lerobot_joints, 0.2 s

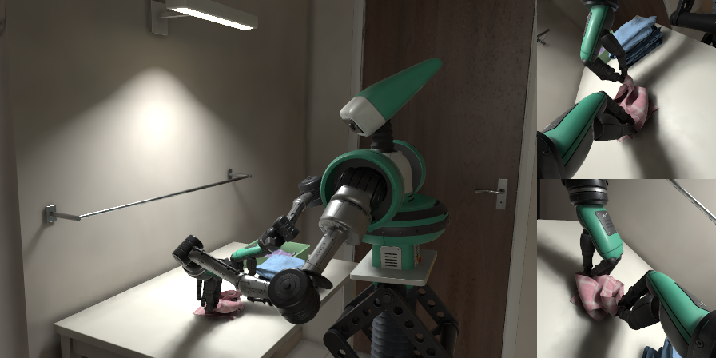R joints 76 10 -101 107 22 -81 97, 404 131 887, 14 8 -99, 97 19 16, 0, tips 15 33 124, 22 46 124, 5 45 124, -13 47 122, -28 49 109. L joints 19 44 -14 98 82 -84 -71, 434 234 857, 5 -4 -100, -6 100 -4, 0, tips 16 -38 126, 22 -52 126, 3 -50 127, -13 -47 122, -27 -49 109. Torso joints 295. Base. Camera -242 1321 1414, 42 -90 -15, -91 -42 1
{"right_j1.pos": 76.0, "right_j2.pos": 10.0, "right_j3.pos": -101.2, "right_j4.pos": 106.8, "right_j5.pos": 21.7, "right_j6.pos": -81.3, "right_j7.pos": 96.8, "right_grip.pos": 0, "right_thumb_x.pos": 14.7, "right_thumb_y.pos": 33.3, "right_thumb_z.pos": 123.8, "right_index_x.pos": 21.6, "right_index_y.pos": 45.7, "right_index_z.pos": 124.1, "right_middle_x.pos": 4.6, "right_middle_y.pos": 45.5, "right_middle_z.pos": 124.3, "right_ring_x.pos": -12.5, "right_ring_y.pos": 46.6, "right_ring_z.pos": 121.7, "right_little_x.pos": -27.8, "right_little_y.pos": 49.3, "right_little_z.pos": 109.3, "left_j1.pos": 18.6, "left_j2.pos": 43.5, "left_j3.pos": -14.3, "left_j4.pos": 97.8, "left_j5.pos": 82.1, "left_j6.pos": -83.6, "left_j7.pos": -70.6, "left_grip.pos": 0, "left_thumb_x.pos": 15.5, "left_thumb_y.pos": -38.5, "left_thumb_z.pos": 126.5, "left_index_x.pos": 22.4, "left_index_y.pos": -52.2, "left_index_z.pos": 126.2, "left_middle_x.pos": 3.4, "left_middle_y.pos": -50.4, "left_middle_z.pos": 126.9, "left_ring_x.pos": -12.8, "left_ring_y.pos": -46.9, "left_ring_z.pos": 121.7, "left_little_x.pos": -27.4, "left_little_y.pos": -49.0, "left_little_z.pos": 109.2, "t1.pos": 294.6, "forward.pos": 0.0, "left.pos": 0.0, "turn_left.pos": 0.0}

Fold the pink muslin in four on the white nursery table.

{"right_j1.pos": 76.0, "right_j2.pos": 10.0, "right_j3.pos": -101.2, "right_j4.pos": 106.8, "right_j5.pos": 21.7, "right_j6.pos": -81.2, "right_j7.pos": 96.9, "right_grip.pos": 0, "right_thumb_x.pos": 15.9, "right_thumb_y.pos": 46.1, "right_thumb_z.pos": 119.1, "right_index_x.pos": 20.5, "right_index_y.pos": 38.7, "right_index_z.pos": 120.8, "right_middle_x.pos": 4.7, "right_middle_y.pos": 43.5, "right_middle_z.pos": 123.7, "right_ring_x.pos": -12.5, "right_ring_y.pos": 47.3, "right_ring_z.pos": 121.7, "right_little_x.pos": -27.9, "right_little_y.pos": 49.5, "right_little_z.pos": 109.3, "left_j1.pos": 18.5, "left_j2.pos": 44.2, "left_j3.pos": -13.0, "left_j4.pos": 99.0, "left_j5.pos": 82.9, "left_j6.pos": -84.0, "left_j7.pos": -68.6, "left_grip.pos": 0, "left_thumb_x.pos": 16.4, "left_thumb_y.pos": -61.6, "left_thumb_z.pos": 118.9, "left_index_x.pos": 20.0, "left_index_y.pos": -39.7, "left_index_z.pos": 122.1, "left_middle_x.pos": 4.9, "left_middle_y.pos": -42.9, "left_middle_z.pos": 123.1, "left_ring_x.pos": -12.7, "left_ring_y.pos": -47.1, "left_ring_z.pos": 121.6, "left_little_x.pos": -27.4, "left_little_y.pos": -49.7, "left_little_z.pos": 109.1, "t1.pos": 294.6, "forward.pos": -0.1, "left.pos": 0.0, "turn_left.pos": 0.0}
